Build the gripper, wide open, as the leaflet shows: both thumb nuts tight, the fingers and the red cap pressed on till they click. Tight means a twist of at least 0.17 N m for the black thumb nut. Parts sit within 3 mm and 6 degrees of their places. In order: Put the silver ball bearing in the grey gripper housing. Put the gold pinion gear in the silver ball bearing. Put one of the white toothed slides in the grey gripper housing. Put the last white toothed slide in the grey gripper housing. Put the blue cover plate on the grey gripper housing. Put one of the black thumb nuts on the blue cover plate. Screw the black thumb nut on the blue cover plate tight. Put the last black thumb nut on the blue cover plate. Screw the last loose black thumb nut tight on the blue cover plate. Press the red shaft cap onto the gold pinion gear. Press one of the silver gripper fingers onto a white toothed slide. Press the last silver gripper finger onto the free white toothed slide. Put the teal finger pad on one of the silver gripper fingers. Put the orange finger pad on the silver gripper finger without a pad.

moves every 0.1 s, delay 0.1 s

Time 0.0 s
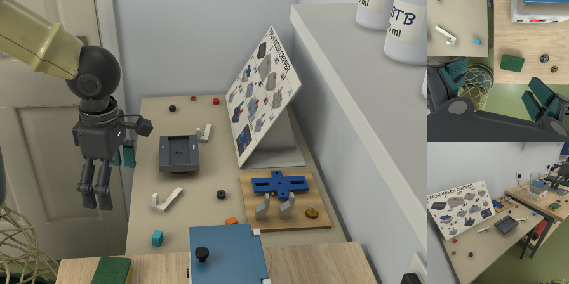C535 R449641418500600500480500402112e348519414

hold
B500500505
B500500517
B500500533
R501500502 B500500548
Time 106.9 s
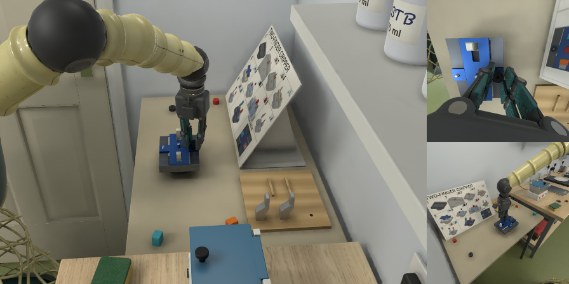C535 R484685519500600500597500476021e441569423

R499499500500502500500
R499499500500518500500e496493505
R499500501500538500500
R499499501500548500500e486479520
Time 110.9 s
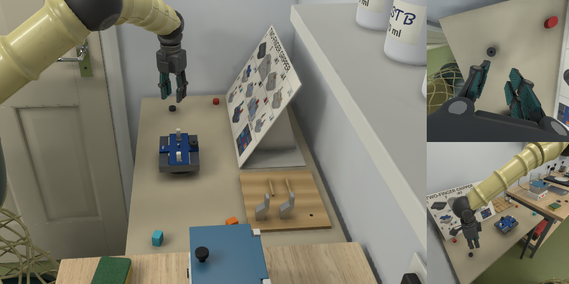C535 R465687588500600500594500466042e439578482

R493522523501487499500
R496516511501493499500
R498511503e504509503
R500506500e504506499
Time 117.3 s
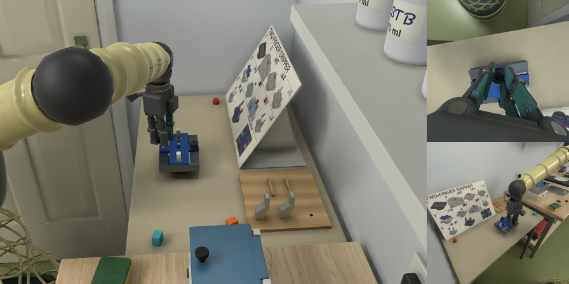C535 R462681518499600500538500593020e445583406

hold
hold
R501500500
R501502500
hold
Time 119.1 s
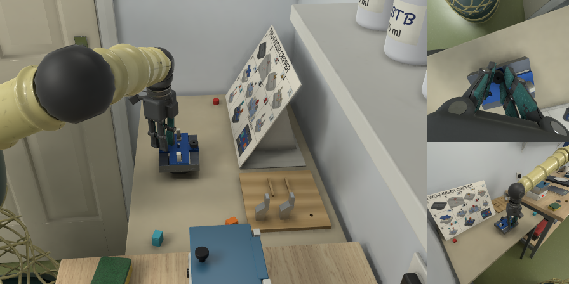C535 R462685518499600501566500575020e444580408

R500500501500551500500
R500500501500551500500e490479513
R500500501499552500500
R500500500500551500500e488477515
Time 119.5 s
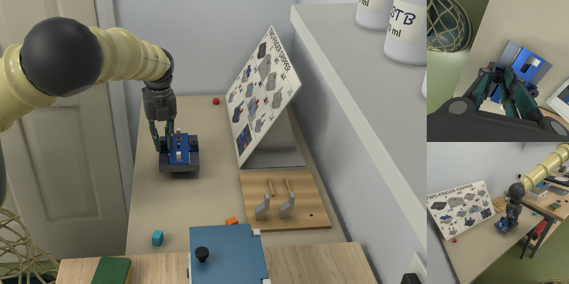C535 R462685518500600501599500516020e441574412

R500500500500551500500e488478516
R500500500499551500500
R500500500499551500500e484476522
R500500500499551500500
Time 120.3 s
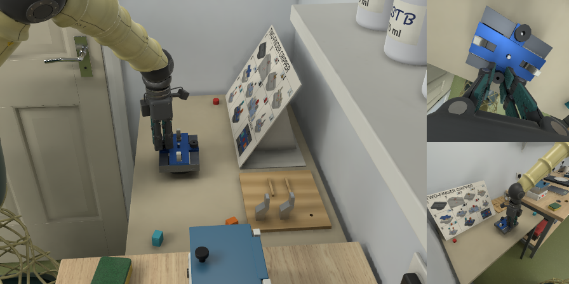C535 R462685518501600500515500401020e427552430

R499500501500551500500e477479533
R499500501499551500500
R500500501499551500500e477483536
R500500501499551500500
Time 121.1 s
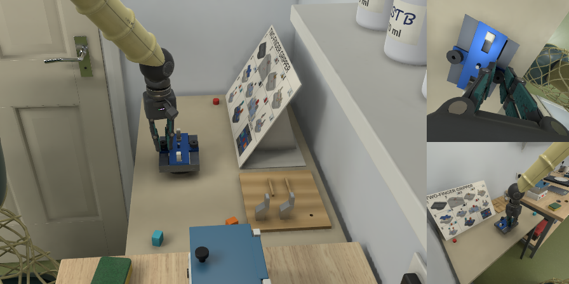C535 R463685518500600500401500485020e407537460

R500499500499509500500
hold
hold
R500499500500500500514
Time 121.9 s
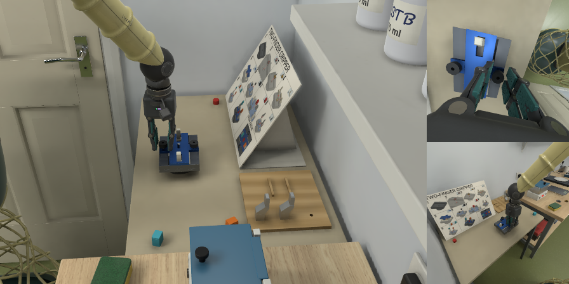C535 R463685518500600499400500502030e404536466

R499500501500467500500e516505476
R500501500500453500500
R501501499500449500500e525511463
R500500500500449500500
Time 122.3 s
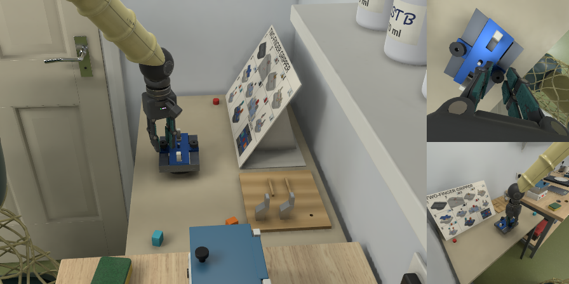C535 R463685518500600499413500451030e409538458

R499499501500449500500e524516463
R499500500500449500500
R500500500500449500500e524520465
R500500501500449500500
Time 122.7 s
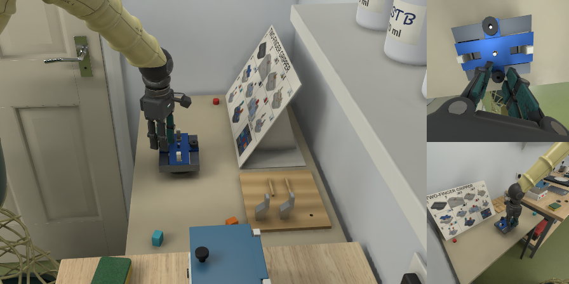C535 R462684518501600500483500401030e422547437

R500501501500450501500e523524469
R499501500500449501500
R499501500500449500500e520525472
R499500500500449500500
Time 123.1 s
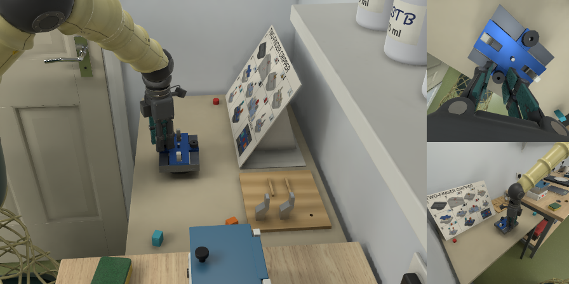C535 R462685518500600500549500413030e430555427

R500500500500449500500e517526477
R500500501500449500500
R500501500500449500500e515525481
R500500500500449500500
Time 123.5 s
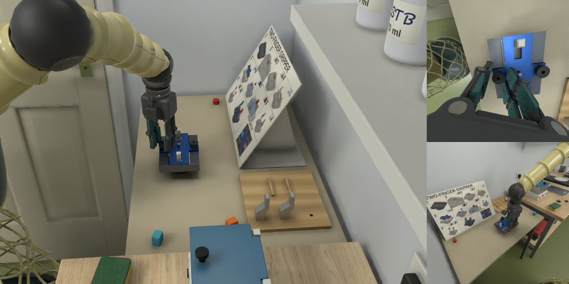C535 R462685518500600500597500474030e437566417

R500500500500449500500e513524484
R500500501500449500500
R500500500500448500500e511523488
R499500500500448500500
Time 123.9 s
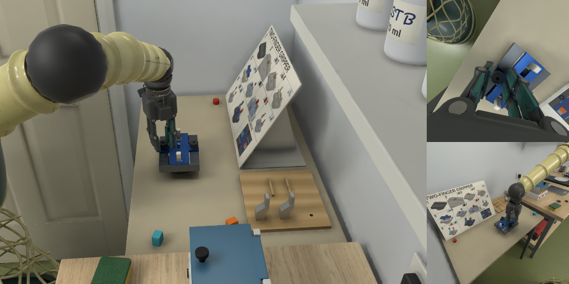C535 R462685518500600500587500550030e443576410

R499500500500449500500e509521490
R500500501500449500500
R501501501500449500500e508520493
R500500500500449500500
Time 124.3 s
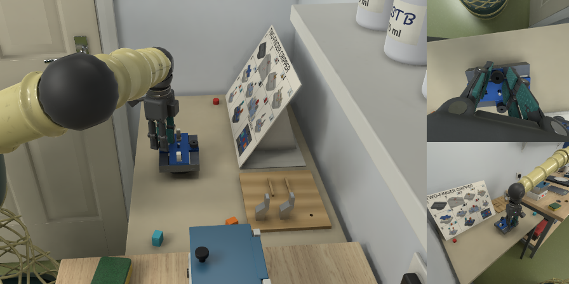C535 R462685518500600500515500599030e447587405

R500500500500449500500e506518494
R500500500500449500500
R500500500500449500500e506517496
R499500501500461500500
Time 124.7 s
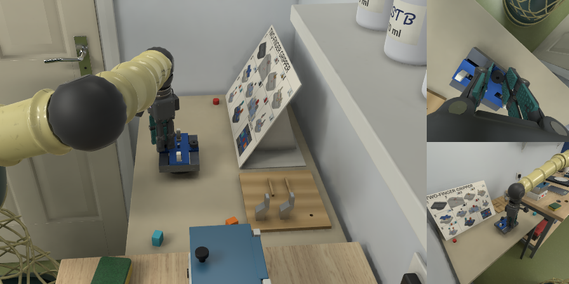C535 R463685518500600500441500581030e450595403

R499500501500481500500
hold
hold
R500500500500500500470
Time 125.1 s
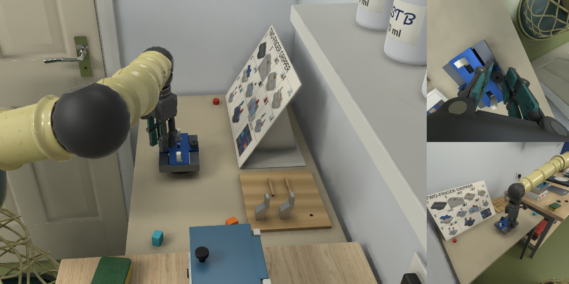C535 R462685518500600500428500569030e450596403

hold
hold
hold
hold
hold
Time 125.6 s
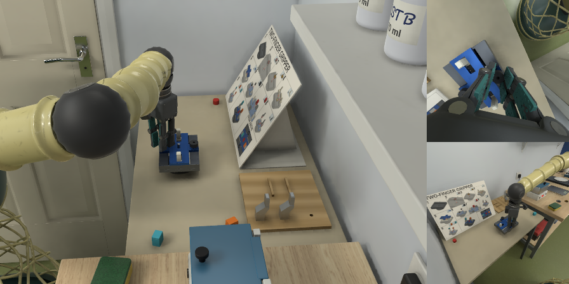C535 R463685518500600500428500569020e450596402

R499500501500512500500
R499500501500533500500e497492502
R499500501500547500500
R499500501500551500500e495485505
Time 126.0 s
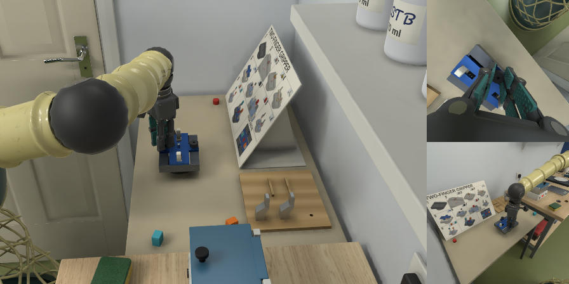C535 R463685518500600500463500593020e449592404

R499500501500551500500
R499500501500552500500e494484506
R499500501500552500500
R499500501500552500500e493482507
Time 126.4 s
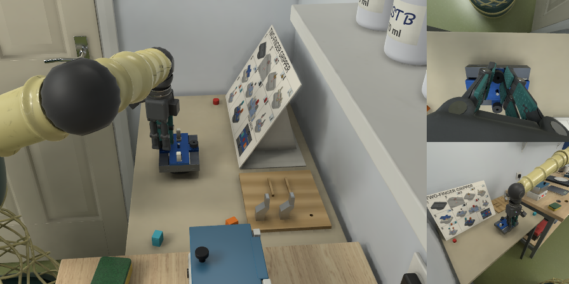C535 R463685518500600500531500595020e447587405

R499500501500552500500
R499500501500551500500e491480509
R499500501500551500500
R499500502500552500500e490478512
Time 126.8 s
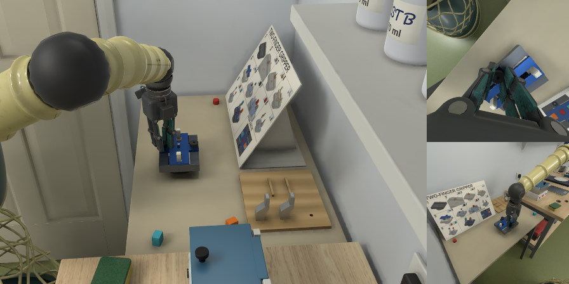C535 R462685518500600501593500536020e442576410

R499500502500554500500
R500500501500554500500e487476516
R500500501500553500500
R500500501500554500500e485475520
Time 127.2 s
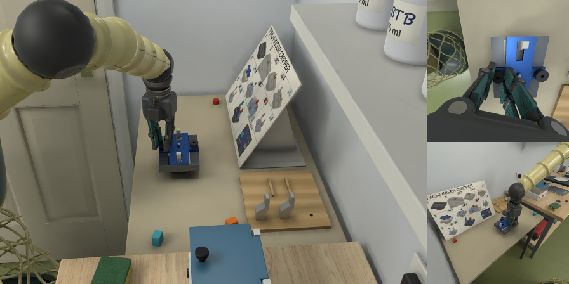C535 R462685518500600501590500456020e437565417

R499500502500554500500
R500500502500554500500e482474525
R500500501500553500500e481475527
R500500501500553500500e479475529
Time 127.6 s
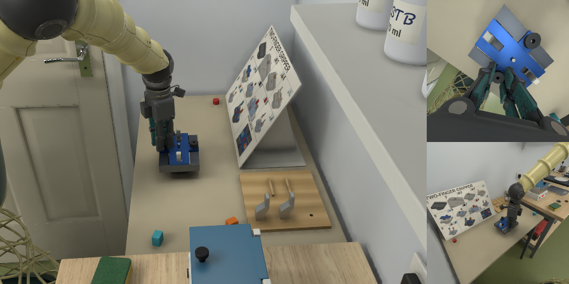C535 R462685518500600500528500404020e429554428

R500499501499554500500e478476532
R500499501499554500500
R500499501499554500500e475478536
R499499501499554500500
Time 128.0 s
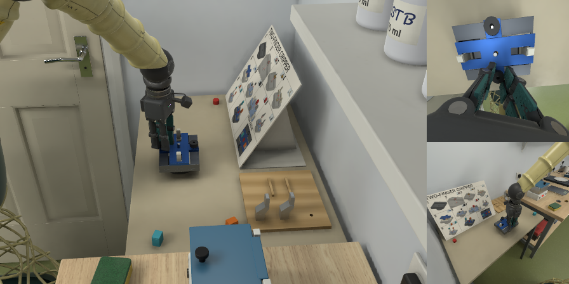C535 R462685518500600500448500415020e419544443

R499499501499553500500e474482538
R499499501499553500500
R499499501499553500500e475488539
R499499501499554500500
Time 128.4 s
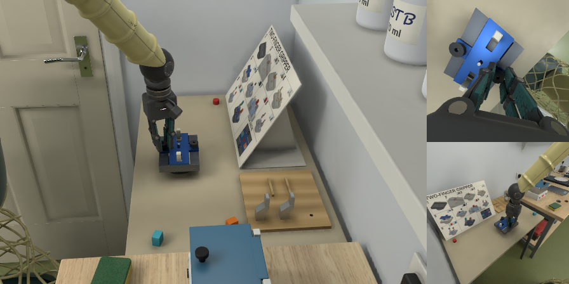C535 R463685518500600500405500470020e411538455

R499499501499550500500e476493536
R499499501499530500500
R499499501500511500500
hold
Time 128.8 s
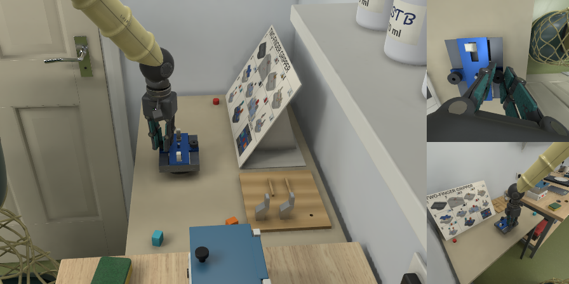C535 R463685518500600500404500528020e402536469

hold
R499499501500499500515
R499499501500499500510
hold
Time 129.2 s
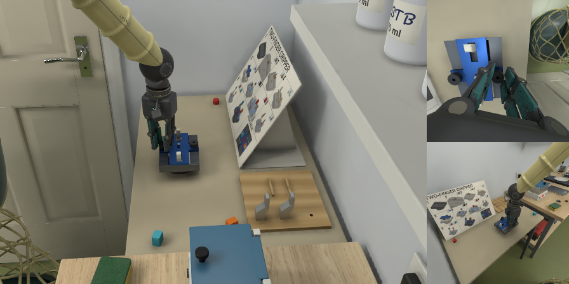C535 R462685518500600500404500529030e401535470

hold
R500500500500487500500
R500499500500465500500
R500500499500451500500e524507465
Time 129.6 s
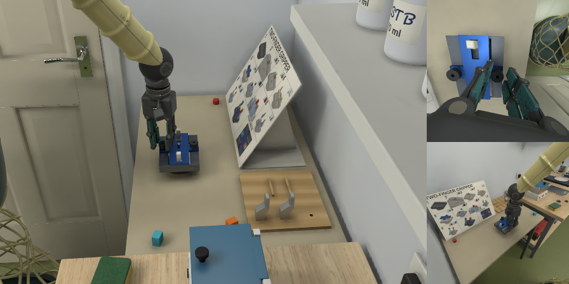C535 R462685518500600500401500514030e402536468

R500501499500447501500
R500500500500446500500e527513461
R500500501500447500500
R500500501500447500500e526518463
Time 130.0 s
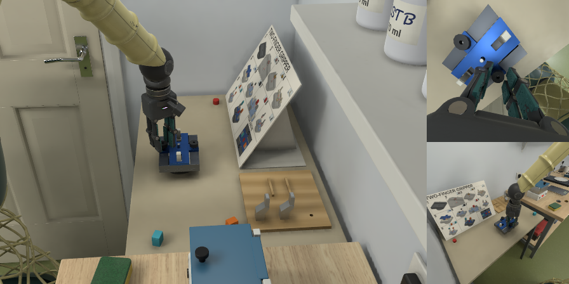C535 R462685518500600499429500430030e416541448

R500500500500447500500
R500500500500447500500e525522465
R500500501500446500500
R500500500500447500500e523526468
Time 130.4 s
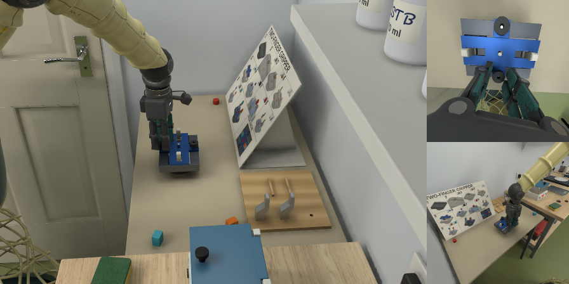C535 R462684518501600500493500400030e424548436

R500500500500447500500
R500500500500447500500e520527473
R499500500500447500500
R499501500500446500500e517527477
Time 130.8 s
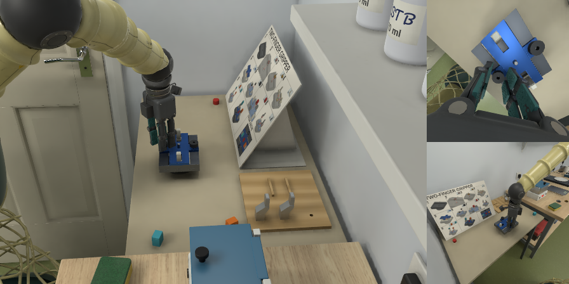C535 R462684518501600500575500434030e435562420

R500501501500446500500
R500500500500447500500e515526482
R500500500500447500500
R500500500500447500500e512525485
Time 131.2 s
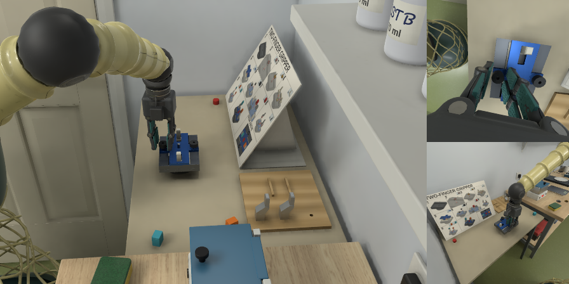C535 R462684518500600501599500511030e441573412

R499500500500447500500
R499501500500447500500e510523489
R500500500500447500500
R500501500500448500500e509521492
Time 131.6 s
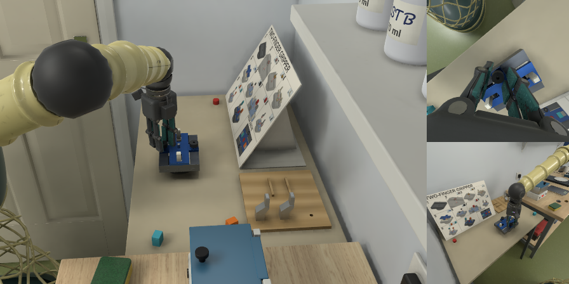C535 R462685518500600501568500573030e445581408

R500501501500450500500
R500501501500449500500e507518494
R500500500500449500500e507519494
R499500500500449500500
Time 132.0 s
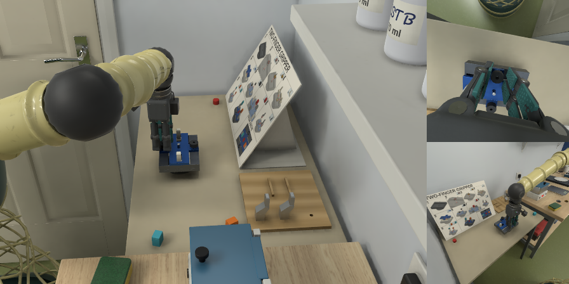C535 R462685518499600500486500599030e449591404

R500500500500449500500e505515496
R499500501500454500500
R500500501500474500500e503509498
R500500500500492500500
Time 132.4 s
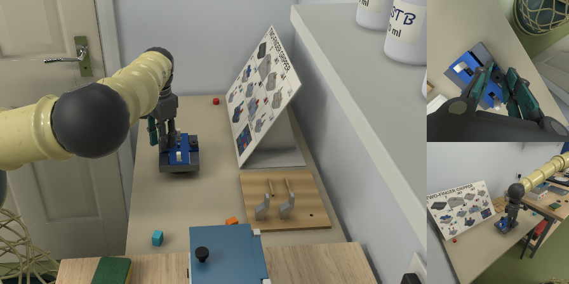C535 R462685518499600500431500573030e451596402

R500500500500499500500
R500499500500500500470
hold
hold
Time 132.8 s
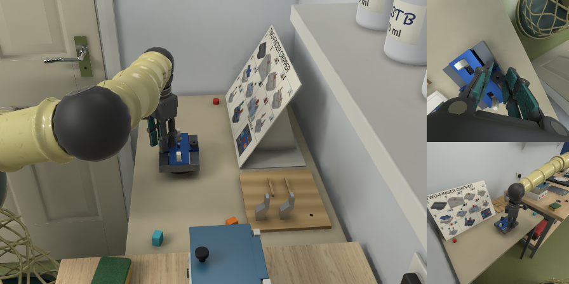C535 R463685518499600500430500572021e451597402

R499500501
R499500501500505500500
R499500501500524500500
R499500501500543500500e496488503
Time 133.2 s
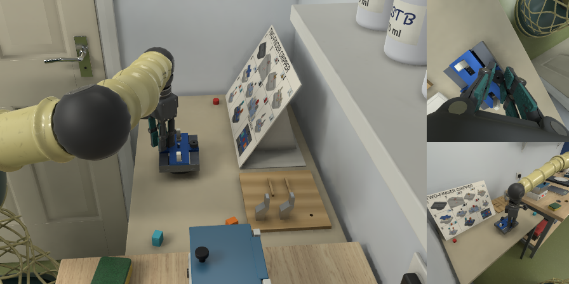C535 R463685518499600500436500577021e450596402

R499500501500551500500
R499500501500552500500e495485505
R499500501500551500500
R499500501500551500500e494483506
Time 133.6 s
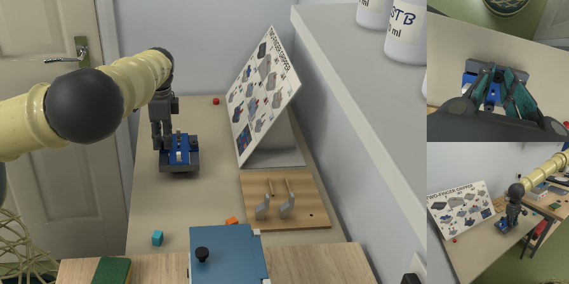C535 R463685518499600501518500598021e448588405

R499500501500552500500
R499499501500551500500e492482508
R499499501500551500500
R499499501500551500500e491480510
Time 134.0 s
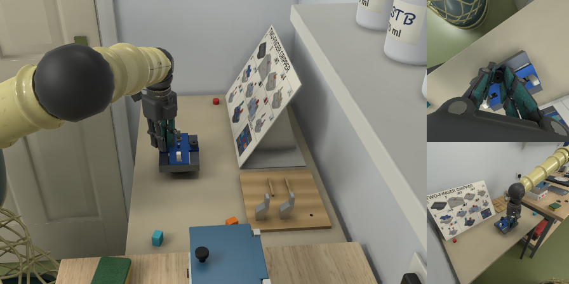C535 R462685518500600501582500557021e444580408

R499499501500552500500
R499499501500553500500e489477513
R499499501500554500500
R500499502500555500500e487475518
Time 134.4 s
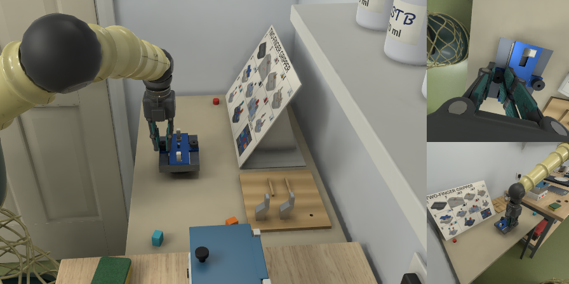C535 R462685518500600501598500479020e439570414

R500499502500554500500
R500499501500554500500e484475521
R500499501500555500500
R500499501500554500500e481474526
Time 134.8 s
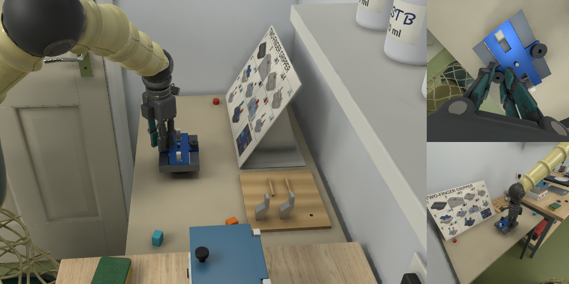C535 R462685518501600500550500413020e432558424

R500499501500554500500
R500499501500554500500e479475531
R500499501499554500500
R499499501499554500500e476478535
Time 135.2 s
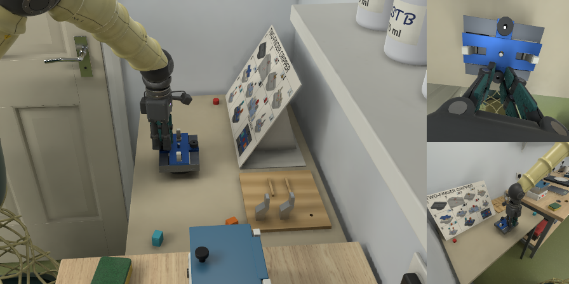C535 R462685518500600500469500405020e423547437

R499499501499554500500
R499499501499554500500e474481538
R499499501499554500500
R499499501499554500500e474486540
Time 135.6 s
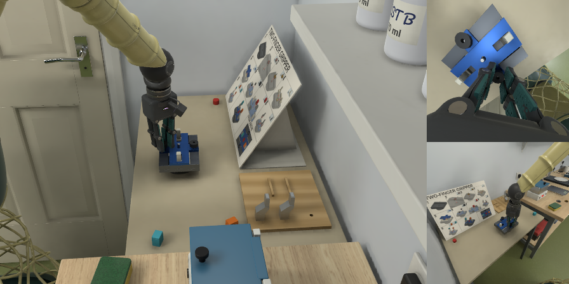C535 R463685518500600500409500459020e413539453

R499499501499554500500
R499499501499553500500e474491540
R499499501499539500500
R499499501499517500500
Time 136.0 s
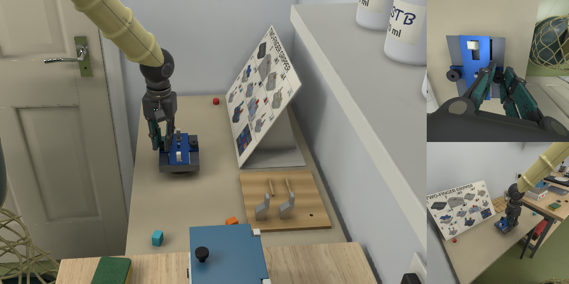C535 R463685518500600500405500531020e403536468

hold
hold
R499499501500499500514
R499499501500499500509
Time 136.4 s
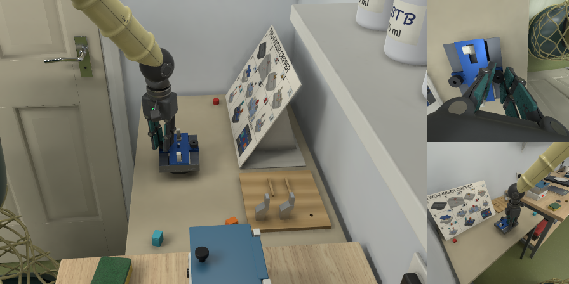C535 R463685518500600500406500535020e402535469

hold
hold
R500500500500495500500
R500500500500475500500e513503481
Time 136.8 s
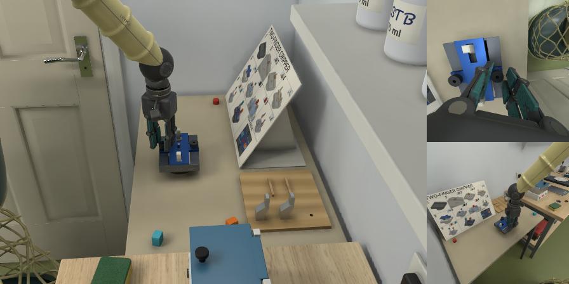C535 R462685518500600500405500531030e402535468

R500500500500455500500
R501500499500446500500e526510462
R500500499500445500500
R500500500500446500500e526515461
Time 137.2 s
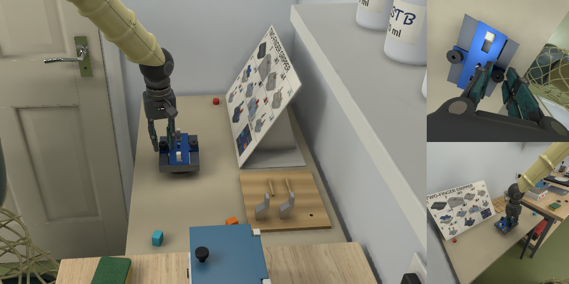C535 R463685518500600500406500467030e410538457

R500500501500447500500
R501500500500447500500e526520463
R500500500500446500500
R500500500500446500500e525524465
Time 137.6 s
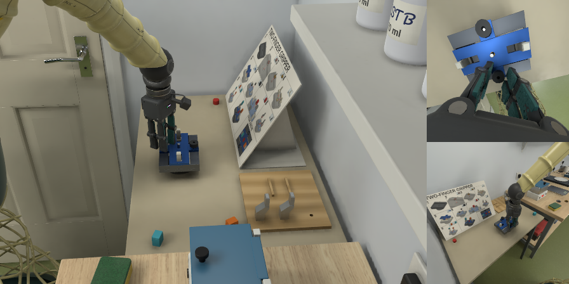C535 R463685518501600500471500404030e423547436

R499500500500447500500
R500500500500447500500e522527470
R500500501500446500500
R500501501500446500500e519528475
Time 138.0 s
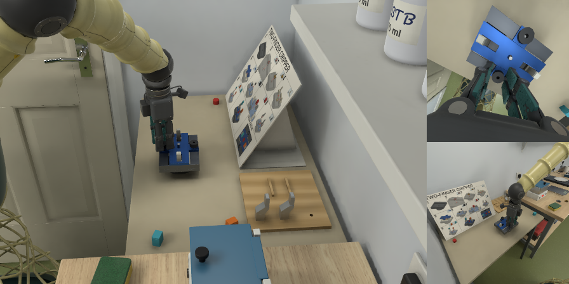C535 R463685518501600500551500414030e433559423

R499501501500446500500
R499500500500446500500e516527479
R500500500500446500500
R500501500500446500500e514526484
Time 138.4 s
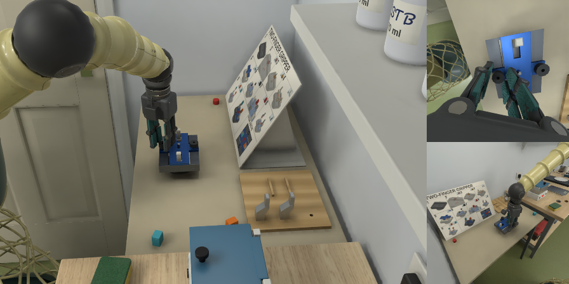C535 R462685518501600501595500470030e438568416

R500500501500446500500
R499500500500448500500e511523488
R499500500500448500500
R500500500500448500500e509521490
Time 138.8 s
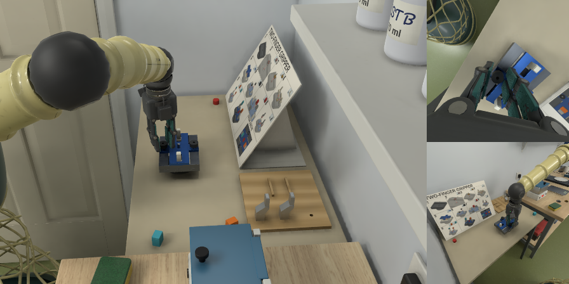C535 R462685518500600501587500549030e444578409

R500500501500448500500
R500500500500449500500e508520492
R499500500500449500500
R499500500500449500500e506518494
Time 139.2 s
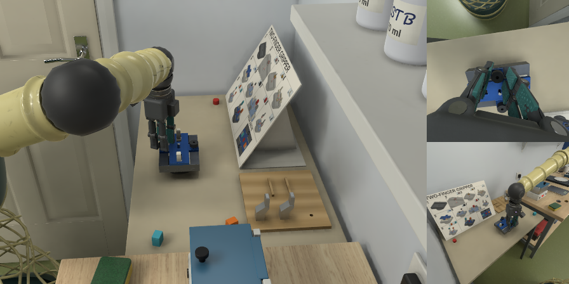C535 R462685518499600500526500597030e447587405

R500499500500448500500
R500500500500448500500e506517495
R500500501500449500500
R500501501500462500500e504512497
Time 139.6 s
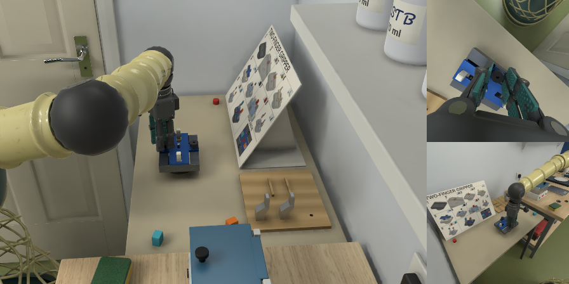C535 R462684518499600500450500586030e450594403

R500500500500483500500
hold
R499499500500501500470
hold
